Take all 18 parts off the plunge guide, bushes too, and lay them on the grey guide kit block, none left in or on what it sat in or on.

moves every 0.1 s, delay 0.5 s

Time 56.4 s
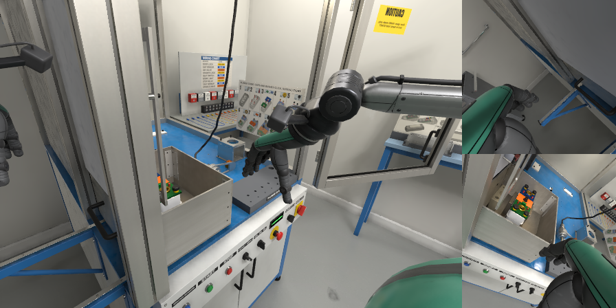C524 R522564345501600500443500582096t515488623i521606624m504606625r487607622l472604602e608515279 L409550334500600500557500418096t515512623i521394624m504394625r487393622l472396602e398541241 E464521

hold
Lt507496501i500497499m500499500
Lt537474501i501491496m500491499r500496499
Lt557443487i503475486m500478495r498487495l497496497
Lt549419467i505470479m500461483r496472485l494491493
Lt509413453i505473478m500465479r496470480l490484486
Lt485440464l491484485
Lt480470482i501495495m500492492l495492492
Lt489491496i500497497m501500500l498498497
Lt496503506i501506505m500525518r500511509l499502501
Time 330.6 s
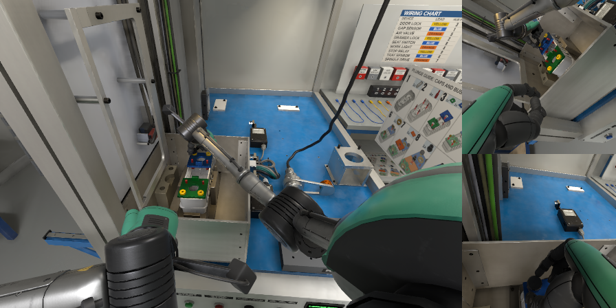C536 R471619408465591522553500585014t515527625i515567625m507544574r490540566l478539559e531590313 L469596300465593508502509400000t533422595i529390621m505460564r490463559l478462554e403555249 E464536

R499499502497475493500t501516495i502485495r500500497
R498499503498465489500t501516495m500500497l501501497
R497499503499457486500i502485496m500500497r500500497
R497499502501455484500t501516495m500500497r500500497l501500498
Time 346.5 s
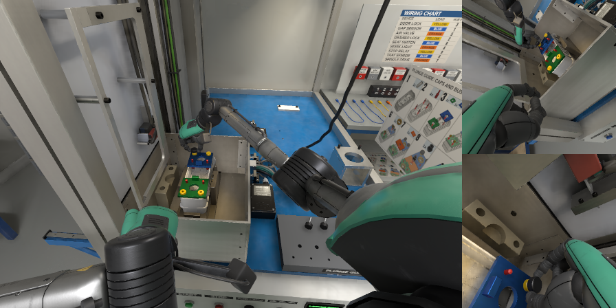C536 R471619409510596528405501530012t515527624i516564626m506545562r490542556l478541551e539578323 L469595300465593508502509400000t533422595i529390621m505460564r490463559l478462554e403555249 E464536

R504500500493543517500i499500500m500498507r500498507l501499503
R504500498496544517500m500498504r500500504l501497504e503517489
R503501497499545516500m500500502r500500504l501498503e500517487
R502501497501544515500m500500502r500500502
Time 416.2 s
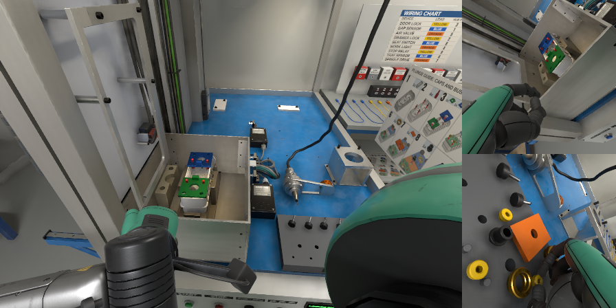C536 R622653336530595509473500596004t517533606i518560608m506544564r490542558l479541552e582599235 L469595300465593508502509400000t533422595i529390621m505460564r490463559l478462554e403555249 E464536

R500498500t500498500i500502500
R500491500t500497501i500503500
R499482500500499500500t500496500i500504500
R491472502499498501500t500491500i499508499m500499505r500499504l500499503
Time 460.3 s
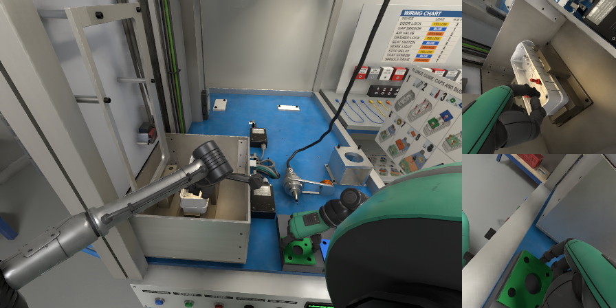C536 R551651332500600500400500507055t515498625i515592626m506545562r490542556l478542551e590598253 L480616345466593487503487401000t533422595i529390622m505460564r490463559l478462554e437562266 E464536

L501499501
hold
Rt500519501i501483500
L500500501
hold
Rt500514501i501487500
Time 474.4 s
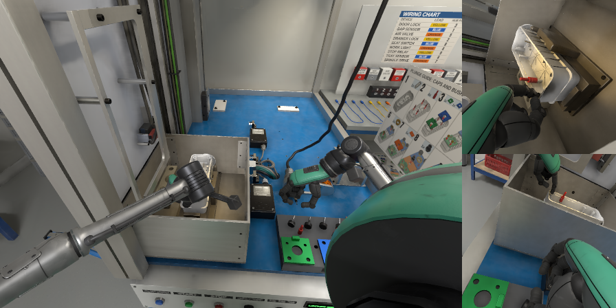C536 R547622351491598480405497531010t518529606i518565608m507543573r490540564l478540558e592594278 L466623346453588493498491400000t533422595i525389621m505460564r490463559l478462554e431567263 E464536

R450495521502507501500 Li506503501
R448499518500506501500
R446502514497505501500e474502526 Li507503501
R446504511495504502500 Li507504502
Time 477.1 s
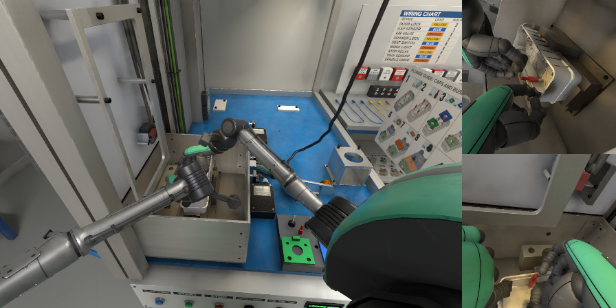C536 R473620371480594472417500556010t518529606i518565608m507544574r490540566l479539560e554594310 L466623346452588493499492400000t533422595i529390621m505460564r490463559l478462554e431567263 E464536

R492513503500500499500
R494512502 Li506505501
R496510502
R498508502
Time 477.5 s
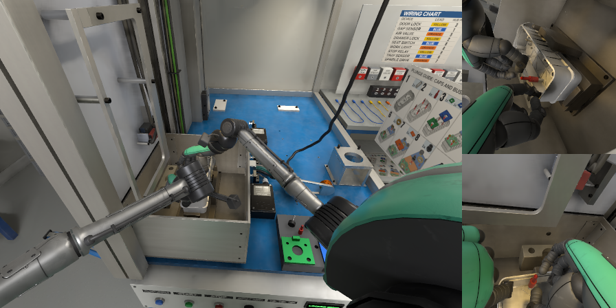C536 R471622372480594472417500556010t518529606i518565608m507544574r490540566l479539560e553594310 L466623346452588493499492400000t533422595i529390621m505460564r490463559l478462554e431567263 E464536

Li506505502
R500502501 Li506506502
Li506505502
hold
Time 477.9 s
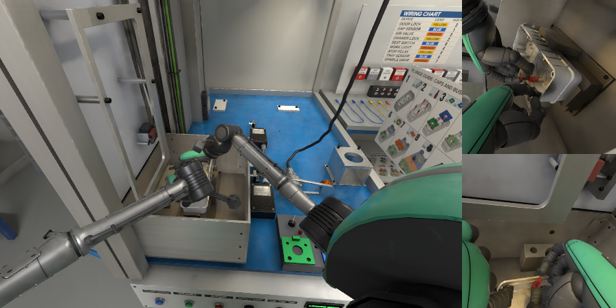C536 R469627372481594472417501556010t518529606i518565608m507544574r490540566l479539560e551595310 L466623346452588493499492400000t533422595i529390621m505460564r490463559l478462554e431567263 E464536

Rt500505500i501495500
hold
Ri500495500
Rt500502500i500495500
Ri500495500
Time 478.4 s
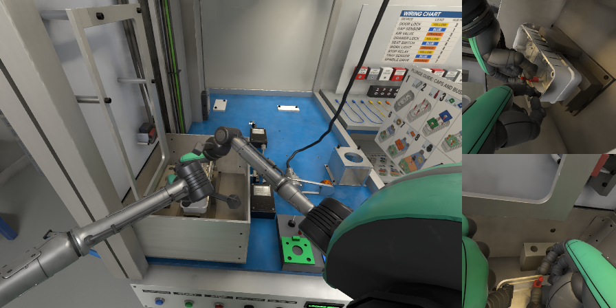C536 R469628372481594472417500556010t518529606i518565608m507544574r490540566l479539560e551595310 L466623346452588493499492400000t533422595i529390621m505460564r490463559l478462554e431567263 E464536

Rt500502500i501495500
Rt500503500i501495500
Rt500503500i500497500
Rt500501498i500497498
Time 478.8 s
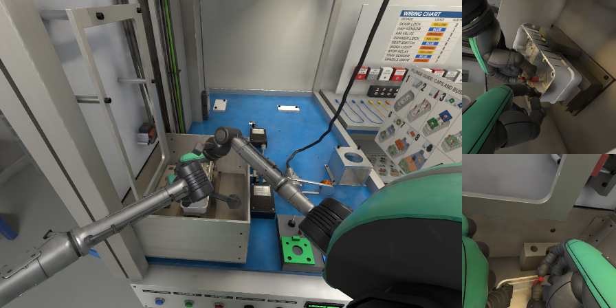C536 R469628372481594472417500556002t518534607i518559608m507544574r490540566l479539560e551595310 L466623346452588493499492400000t533422595i529390622m505460564r490463559l478462554e431567263 E464536

Rt501507495i502492494m500500498r500501498l500500498
Rt502513492i503487491m500500497r500500497l500500497
Rt502514492i503486490m500500497l501500497
R500499500t502514492i502485490m500500497r500500497l501501497
R500497501m500500497r500500497
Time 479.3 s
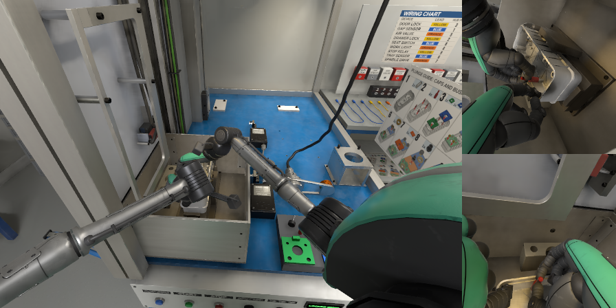C536 R469627372481594472417500556000t518536607i519554609m507544574r490540566l479539560e551595310 L466623346452588493499492400000t533422595i529390622m505460564r490463559l478462554e431567263 E464536

R500495501m500500497r500500497l500500498 Li505504501
R500494501m500500497r500500497l500500498
R500492501
R501493500t502512493i503486490m500500497r500501497l500501498 Li506503500
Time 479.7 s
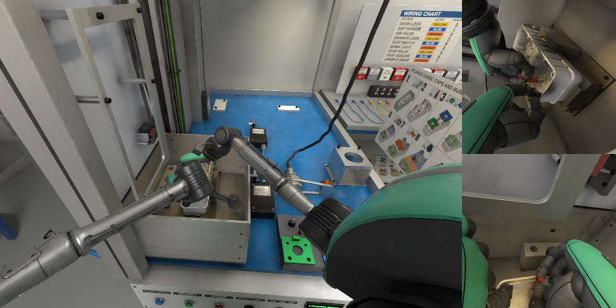C536 R469628372481594472417500556000t517537606i519554608m507544570r490540563l479539556e551595310 L466623346452588493499492400000t533422595i529390622m505460564r490463559l478462554e431567263 E464536

R500497501t501507496i502490493m500500497l500501498
R500499501t501506497i502492495
Rm500501498r499501499l500501499 Li505505501
Rt501506497i501493495 Li505506502
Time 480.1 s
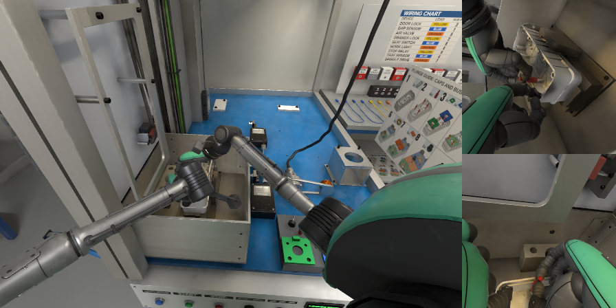C536 R469625372481594472417500556000t518537606i519554609m507544567r491540559l479540553e551595310 L466623346452588493499492400000t533422595i529391622m505460564r490463559l478462554e431567263 E464536

Ri499493495r499501499
R500497502t501505498i499494496r500502499
R500489502t501504499i501495497
R504482503t501503499i501496497
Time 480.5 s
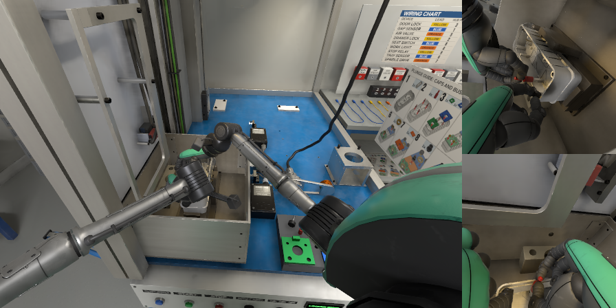C536 R469624372481594472417500556000t518537606i521553608m507544563r490541557l479541551e551594311 L466623346452588493499491400000t533422595i529390621m505460564r490463559l478462554e431567263 E464536

R510480505t501502499i501496498m500500501r500500501
R520477507i501497498m500500502l500500501
R530473508501499500500t500502499m500500503r500499502l500499502 Li505506502
R539474503503499500500r500499502
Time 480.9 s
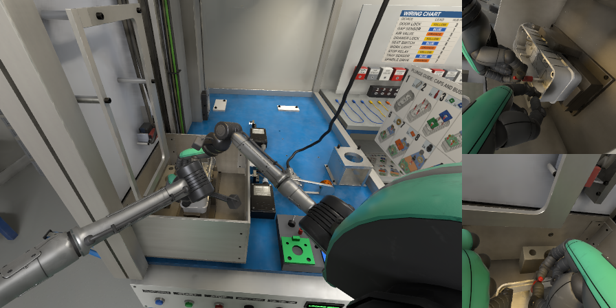C536 R469622372481594472417500556000t518536606i519553608m507545563r490543556l478542551e551594311 L466623346452588493499492400000t533422595i529390621m505460564r490463559l478462554e431567263 E464536

R545479494506498499500t500503499
R549484488509497498500i500496498 L499503499i505505502
R551488487509497498500t500504499m500500499r500501499e542500479 L500494500
R553492489508497498500t501505498i501495497l501501499e538500476 L501485500
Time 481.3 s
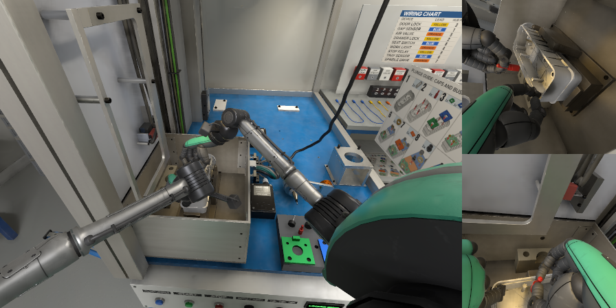C536 R477611375481594473417500556000t518535606i519553608m507545565r490542557l478541552e556591313 L466623346453588493499492400000t533422595i529390621m505460564r490463559l478462554e431567263 E464536

R554496491506497498500m500500498r500501498e534500474 L501477500i503504502
R554498490504500499500l500501498 L502474494500500499500i497497499
R553500487501506500500 L505474485502500497500i495496498
R552503484498512500500m500500499 L508474474505500494500i495496498
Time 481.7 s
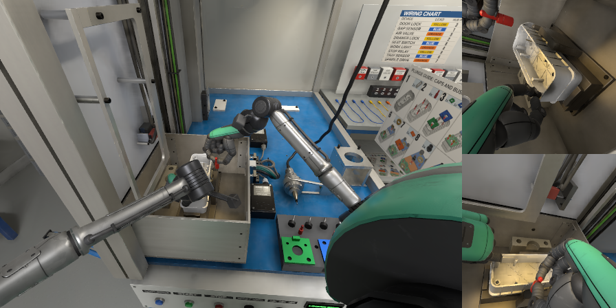C536 R498603370484597484416495553000t518536606i519553608m507545566r490542558l478541553e574590306 L466622346452587491499490401000t533422595i532391622m505460564r490463559l478462554e431566263 E464536

R552507482496515500500 L511474464507499492500
R549514481495517501500 L510475456507499492500e471502484
R544523482494518502500 L506478452506498494500e473501483
R540531484494518502500 L502483450505498497500
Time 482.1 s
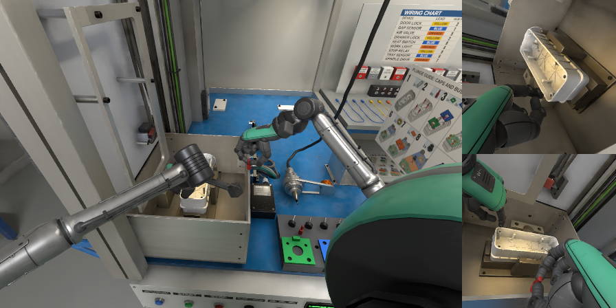C537 R521602365484598491417491554000t518536606i519553608m507545564r490543557l478542551e587591292 L467611343454588492499490401000t533422595i531392622m505460564r490463559l478462554e427563262 E464536

R538536485495518502500 L498487450505498499500
R538540485495518502500 L496491454504498500500
R537540484495518502500 L496494461502498501500
R535538485496517502500 L497496470501498501500
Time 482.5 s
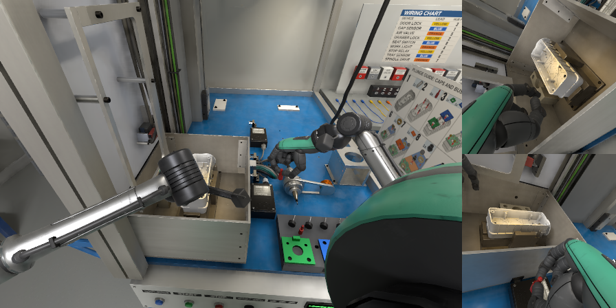C536 R542607357479597490433493573000t518536606i519553608m507545563r490543556l478542551e590597273 L471601326464593501499501400000t533422595i529390621m505460564r490463559l478462554e415564256 E464536

R533535487496516502500 L498497478501499500500
R527531489497514502500t500503499i500496498m500500501 L499498487
R519526492498511501500t500502499i500497498m500500502r500499501l501499502 L499499495
R512522495498507501500m499499503r500499502
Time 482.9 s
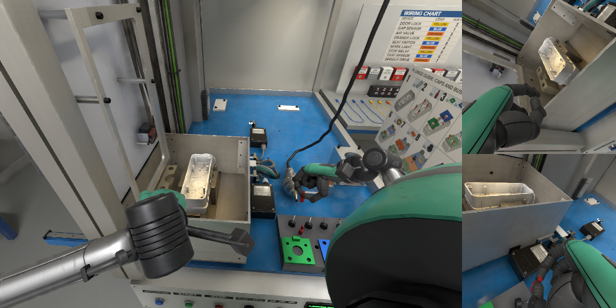C536 R558624350473596490455497589000t518536606i519553608m507545563r490543556l478542551e586601255 L470596306465593507502509400000t533422595i529390621m505460564r490463559l478462554e407566249 E464536

R507518497499503500500m499499503r500499503l501499503e504496494
R504517498e508494495
R502517499
R501517500
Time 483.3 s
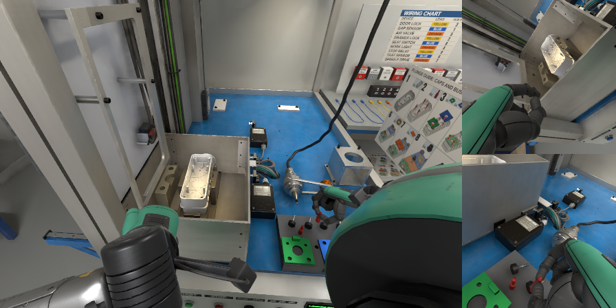C536 R569637345467594492475499597000t518536606i519553608m507545564r490543557l478541551e581603245 L469595300465593508502510401000t533422595i529390621m505460564r490463559l478462554e405566247 E464536

R499515500
R499511500
R500505500m500500502r500500501
hold
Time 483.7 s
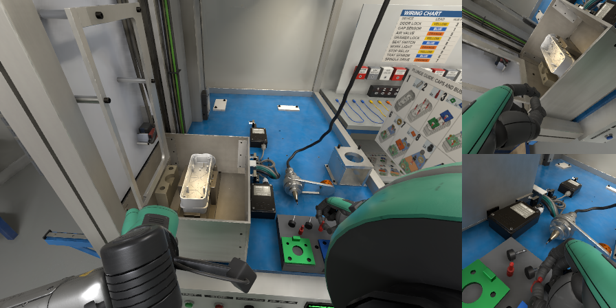C536 R572645344467594492477500597000t518535606i519553608m506544566r490542560l479540554e582602243 L469595300465593508502509400000t533422595i529390621m505460564r490463559l478462554e405566247 E464536

hold
hold
hold
R500499499
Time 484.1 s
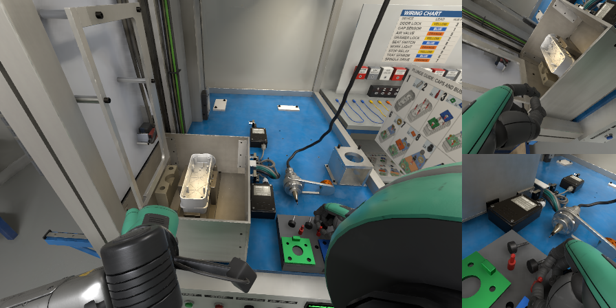C536 R572650344467594492477500597000t518535606i519553608m506543567r490542560l479540554e581602243 L469595300465593508502509400000t533422595i529390621m505460564r490463559l478462554e405566247 E464536

R500498498
R500499499
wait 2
R500499500t500502500i500498499
R500498500t500501500i500499500
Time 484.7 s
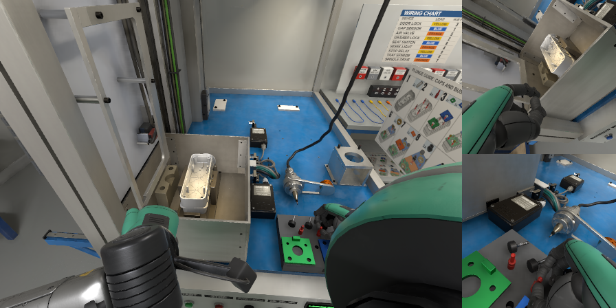C536 R571649344467594492477500597000t518535606i519553608m506543568r490542561l479540554e581602242 L469595300465593508502509400000t533422595i529390621m505460564r490463559l478462554e405566247 E464536

R500498500t500499500i500501500
R500497500t500499500
R500490500t500498499i500502499
R500482500t500497500i499502499
R500476500t500494502i499507500m500500501r500500501l500500501
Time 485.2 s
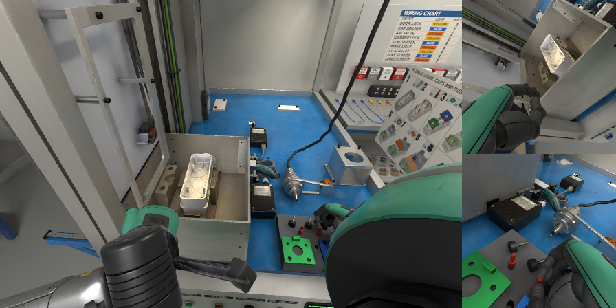C536 R571649344467594492477500597000t518535606i519554608m506543568r490542561l479540554e581602243 L469595300465593508502509400000t533422595i529390621m505460564r490463559l478462554e405566247 E464536

R500476499t500495501i499509500m500500502r500500502l500499502
R500484500t500498500m500499503l500499504
Rm500499503r499500502l500499503
Rm500500502r499500502 L500500500
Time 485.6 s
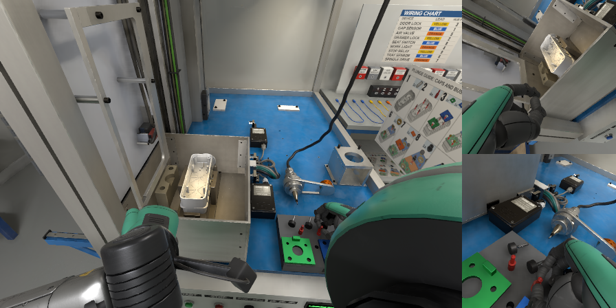C536 R571646344467594492477500597001t518533606i519555608m506544568r490542561l479540554e582602242 L469595300465593508502509400000t533422595i529390621m505460564r490463559l478462554e405566247 E464536

Rm500501503r500500502l500500501
R500499500t500497500i500503500m500501502
R500491499t499492500i499508500r500499501l501500501
R500482499t497487501i498513500r500499501
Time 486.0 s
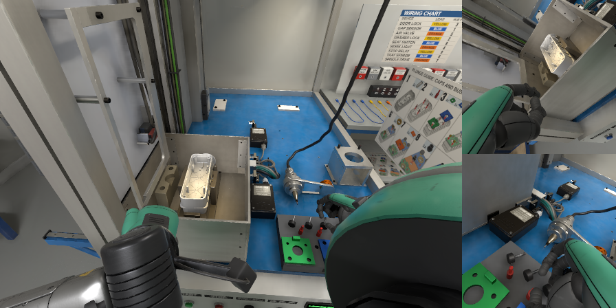C536 R571638344467594492477500597010t518529607i518564608m506543571r490542562l479539557e584600242 L469595300465593508502509400000t533422595i529390621m505460564r490463559l478462554e405566247 E464536

R503473497500499499500t497485508i498516508
R507466494501498498500t498485514i498516516r500499501
R513462489502496495500t500489514
R519462485502495492500
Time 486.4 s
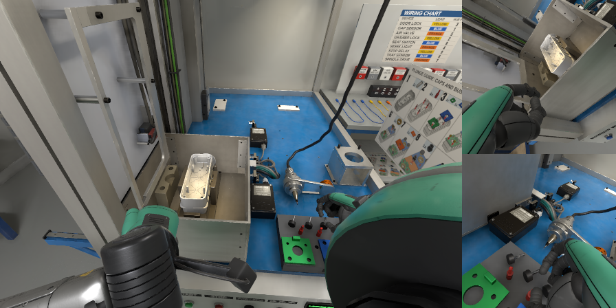C536 R571638344467594492477500597013t518527607i518567608m506543574r490541565l478539559e584600242 L469595300465593508502509400000t533422595i529390621m505460564r490463559l478462554e405566247 E464536

R520464484502495492500
R518467485502495493500t500499501
R516472487502495494500t500499500
R513478489501496495500
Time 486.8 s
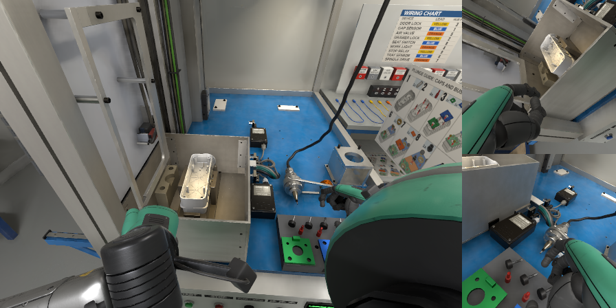C536 R574625342470595493475500597042t515509618i515588621m506544574r490540566l479539559e588597241 L469595300465593508502509400000t533422595i529390621m505460564r490463559l478462554e405566247 E464536

R510484492500497496500
R507489495500498497500
R503494498
hold
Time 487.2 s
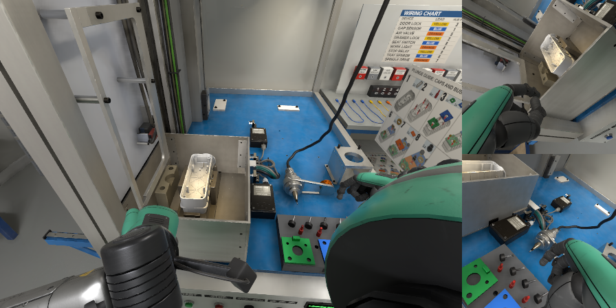C536 R582610336482598494468500595046t515505624i515589624m506544574r490540566l479539560e593591238 L469595300465593508502509400000t533422595i529390621m505460564r490463559l478462554e405566247 E464536

hold
hold
hold
hold
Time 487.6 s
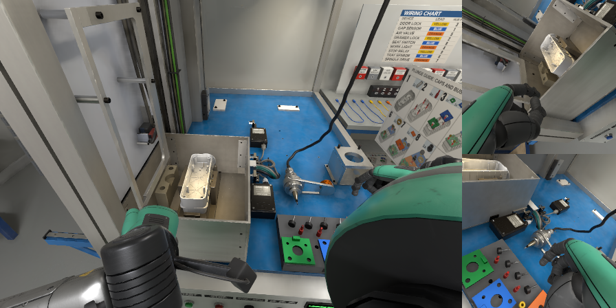C536 R586604332488599495465501594047t515504623i515589624m506544574r490540566l479539560e595589237 L469595300465593508502509400000t533422595i529390621m505460564r490463559l478462554e405566247 E464536

hold
hold
hold
hold
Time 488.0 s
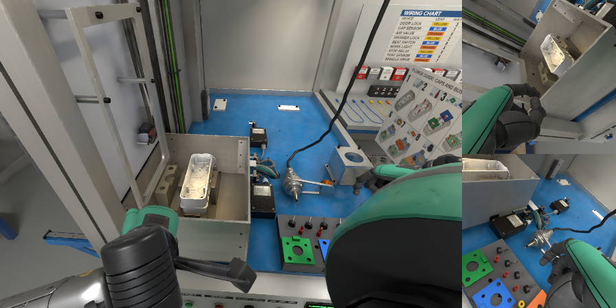C536 R586603332487599495465501594047t515504623i515589624m506544574r490540566l479539560e595589237 L469595300465593508502509400000t533422595i529390621m505460564r490463559l478462554e405566247 E464536

hold
hold
hold
hold
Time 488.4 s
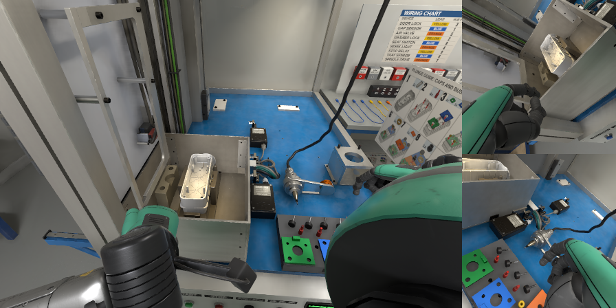C536 R586603332487599494465501594047t515504623i515589624m506544574r490540566l479539560e595589238 L469595300465593508502509400000t533422595i529390621m505460564r490463559l478462554e405566247 E464536

done
